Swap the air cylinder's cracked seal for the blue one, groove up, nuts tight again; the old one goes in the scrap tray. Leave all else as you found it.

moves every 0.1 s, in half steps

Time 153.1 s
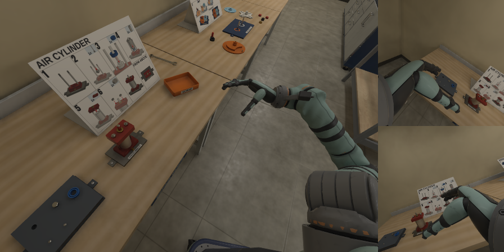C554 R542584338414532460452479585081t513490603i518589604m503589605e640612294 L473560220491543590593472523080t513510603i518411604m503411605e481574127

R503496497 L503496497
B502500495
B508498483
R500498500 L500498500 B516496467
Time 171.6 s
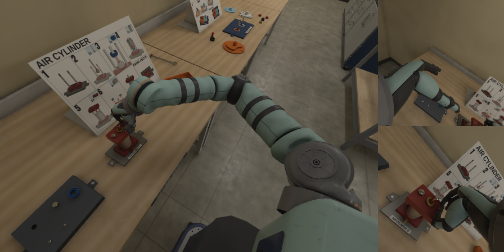C554 R459619335500600500412500548010t514524591i515556592m505536562e549587351 L434560250494543590594472520080t513510603i518411604m503411605e440568153

R502500499500428500500
R503496501501432502500t500503500i500497500
R502496499499458503500t500505500i500495500
Ri500495500
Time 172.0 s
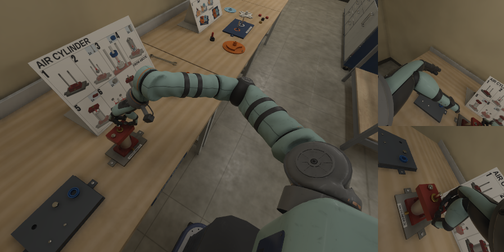C554 R459619335500600500400500499007t514526591i515554592m505536562e553590352 L434560250494543590594472520080t513510603i518411604m503411605e440568153

R501496497500498500500i501495500
Rt501497500i501495500
Ri501495500
Rt500500498i500498498
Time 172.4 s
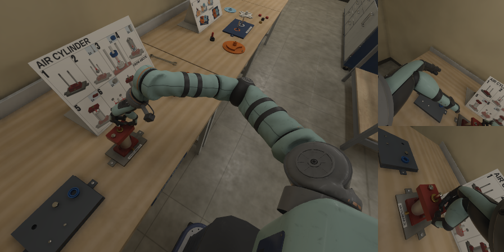C554 R459619335500600500400500498005t515525591i516549593m505536562e552590352 L434560250494543590594472520080t513510603i518411604m503411605e440568153

Rt500505497i500496496m500500498
Rt500508496i501494495m500500497
Rt501508497
Ri501493497m500500497
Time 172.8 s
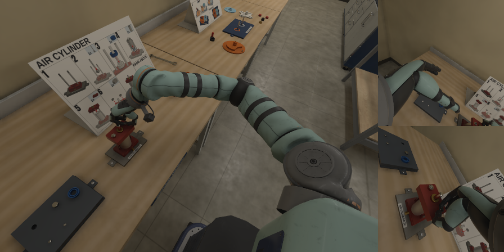C554 R459619335500600500400500498003t515527589i515548590m505536560e552590352 L434560250494543590594472520080t513510603i518411604m503411605e440568153

Rm500500497
Rt501507497i502492497
R502494499m500500497
R502490499
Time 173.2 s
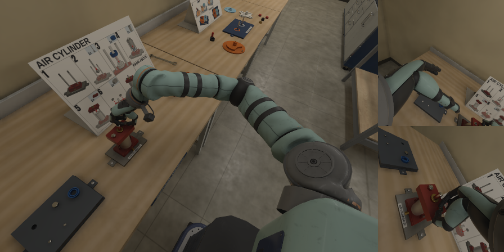C554 R459619335500600500400500498003t515527590i517548591m505536556e552590352 L434560250494543590594472520080t513510603i518411604m503411605e440568153

R504478498
R507468495m500500498
R522468480t501509497i500489493
R540484458
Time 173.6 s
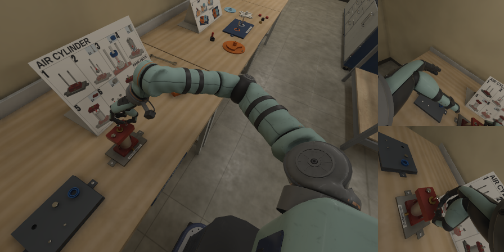C554 R460615333500600500400500498003t515527590i517548592m506536554e554587353 L434560250494543590594472520080t513510603i518411604m503411605e440568153

R546498436m500501499
R540514419e504512498
R509528411e470526487
R476536408e438534475
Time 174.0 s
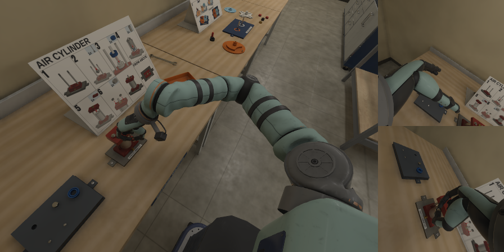C554 R467617317499600500400499498003t515526592i517546592m505537553e554589352 L435560250493543590594473520080t513510603i518411604m503411605e440568153

R463542407t501511494i500492495e425538465
R462544410
R470554422500510500500
R476564436500522500500
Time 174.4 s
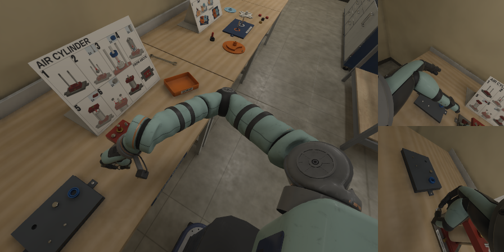C554 R458628298501600500400501501003t514526592i516546592m505537553e539597344 L434560250494543590594472520080t513510603i518411604m503411605e440568153

R486568458498530501500
R493566479499532503500
R498554490501526502500
R500540496500516500500
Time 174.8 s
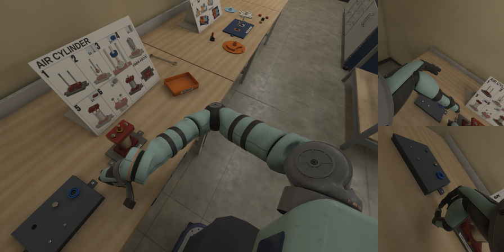C554 R455643292500600500403500523003t514526592i516546592m505537553e533606337 L434560250493543590594472520080t513510603i518411604m503411605e440568153

R501530497500508500500
R502524499
R503512501
R504506500
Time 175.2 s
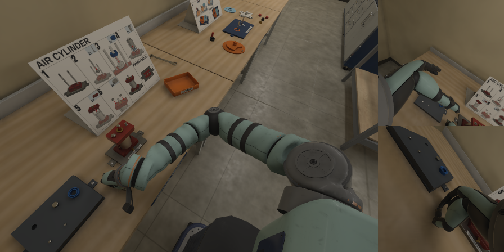C554 R455647292500600500403500526004t514527591i515547592m505537553e534609336 L434560250493543590594472520080t513510603i518411604m503411605e440568153

hold
hold
R503500501t501505498i501495498
R503498501t500501500i500499500
R502496499t500499500i500501500
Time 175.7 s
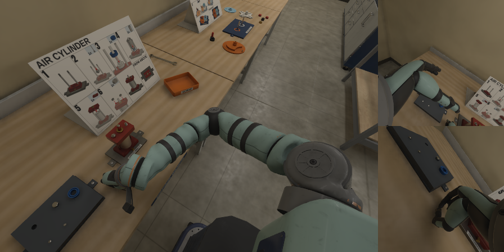C554 R455647292500600500403500526004t514526591i516548592m505537553e534609336 L434560250494543590594472520080t513510603i518411604m503411605e440568153

R503492501
R503468503t500499500
R503438507t500495500i499507500m500499503
R506416519t500496500i499507500m500499506
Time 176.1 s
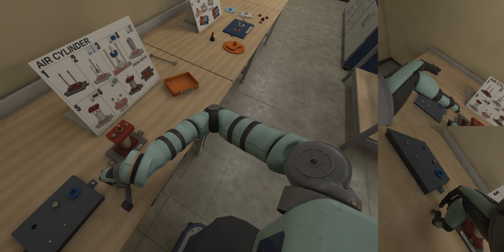C554 R455641292500600500403500526006t514525591i515550592m505537554e533605337 L434560250494543590594472520080t513510603i518411604m503411605e440568153

R507406530502504499500t500498500i499506500m500499506
R504414538504514498500m500500505
R501430541505526496500m500500504
R497450538507532495500
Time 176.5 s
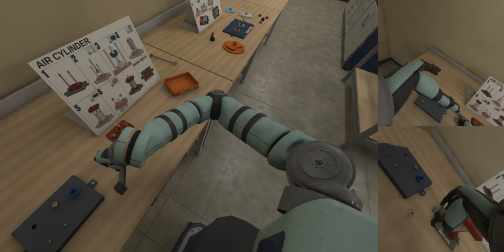C554 R456623300501600502407501536011t514523591i514556592m505536561e531593341 L434560250494543590594472520080t513510603i518411604m503411605e440568153

R496464535508532494500
R497474532508532494500
R498480529508534494500
R498482529508534494500
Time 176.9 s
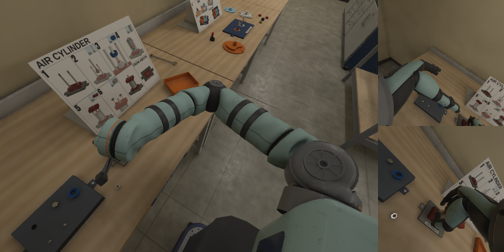C554 R455618308507600506419502558011t514523591i514556592m505536562e527585340 L434560250493543590594472520080t513510603i518411604m503411605e440568153

R498482529508534494500
R498484529508534494500
R496484530508532494500
R494484531508532494500
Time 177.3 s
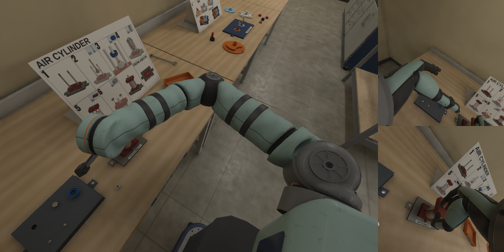C554 R454615315514599510436501577011t514523591i514556592m505536562e523576338 L434560250493543590594472520080t513510603i518411604m503411605e440568153

R495488533507532495500
R496500535505522496500
R495510533504510498500
R498508521
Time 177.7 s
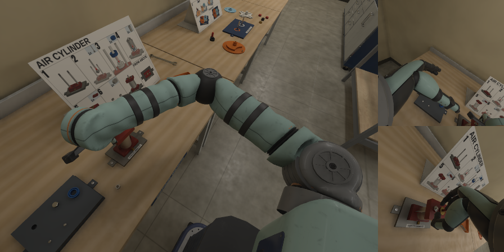C554 R452615322519598510450500587011t514523591i514556592m505536562e521573336 L434560250494543590594472520080t513510603i518411604m503411605e440568153

hold
R503496501500500500500
hold
hold
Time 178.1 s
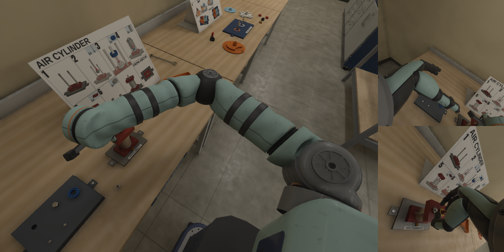C554 R452615323519598510450500587011t514523591i514556592m505536562e521574336 L434560250494543590594472520080t513510603i518411604m503411605e440568153

R504512498501502502500e499520498
R504524500499504503500t500503500i500497500
R504516500t501505500i501495500
Ri501495500
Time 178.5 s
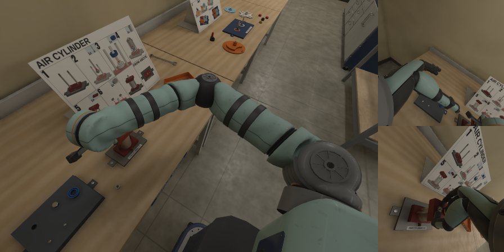C554 R452619323518598510452500588007t514525591i515554592m506536562e521577336 L434560250494543590594472520080t513510603i518411604m503411605e440568153

Rt500503500i500495500
Rt499500500i500495500
Rt500497500i500499500
Rt501504497i502494496m500500499
Rt502512494i503488492m500500498
